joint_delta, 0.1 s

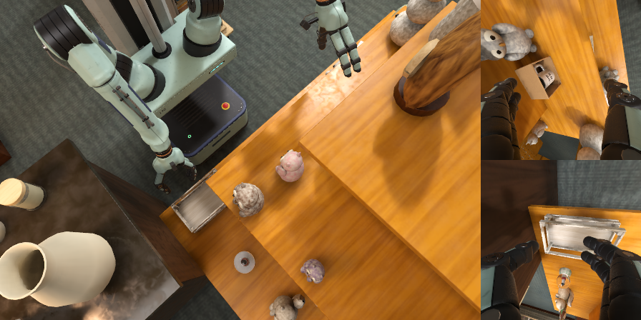R joints -33 24 -43 139 -95 16 -11, 484 -324 188, 32 -21 -92, 7 98 -20, 80, tips 0 -52 177, 15 51 178, -15 51 178. L joints -10 7 -6 95 -40 63 -27, 627 311 501, 45 -1 -89, -84 33 -43, 152, tips 0 92 177, 15 -91 178, -15 -91 178. Torso joints 255. Camera 909 -270 1301, -28 16 -95, 67 74 -7

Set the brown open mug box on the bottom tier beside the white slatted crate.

R500500500500500500500501t500499500i500500500m500500500 L513495505521511449426500
